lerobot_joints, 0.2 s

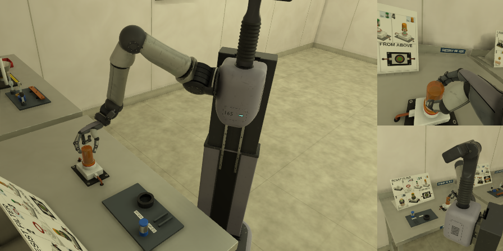R joints 143 40 -59 119 -51 54 75, 319 -504 103, 57 24 -78, 40 -92 1, 36, tips 13 14 104, 20 63 106, 5 63 105, -8 36 47. Torso joints 833. Base. Camera 1086 56 776, -83 -20 -52, -27 96 7
{"j1.pos": 143.1, "j2.pos": 39.7, "j3.pos": -58.9, "j4.pos": 118.8, "j5.pos": -50.7, "j6.pos": 54.4, "j7.pos": 74.6, "grip.pos": 45, "thumb_x.pos": 12.8, "thumb_y.pos": 13.6, "thumb_z.pos": 104.3, "index_x.pos": 20.3, "index_y.pos": 62.7, "index_z.pos": 105.6, "middle_x.pos": 5.0, "middle_y.pos": 62.6, "middle_z.pos": 105.3, "ring_x.pos": -8.3, "ring_y.pos": 35.8, "ring_z.pos": 47.2, "t1.pos": 833.0, "forward.pos": 0.0, "left.pos": 0.0, "turn_left.pos": 0.0}

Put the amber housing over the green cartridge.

{"j1.pos": 143.1, "j2.pos": 39.7, "j3.pos": -58.9, "j4.pos": 118.9, "j5.pos": -50.7, "j6.pos": 54.4, "j7.pos": 74.6, "grip.pos": 57, "thumb_x.pos": 12.8, "thumb_y.pos": 7.6, "thumb_z.pos": 104.3, "index_x.pos": 20.4, "index_y.pos": 69.2, "index_z.pos": 105.6, "middle_x.pos": 5.0, "middle_y.pos": 69.1, "middle_z.pos": 105.3, "ring_x.pos": -8.3, "ring_y.pos": 35.3, "ring_z.pos": 48.1, "t1.pos": 833.0, "forward.pos": 0.1, "left.pos": 0.0, "turn_left.pos": 0.0}
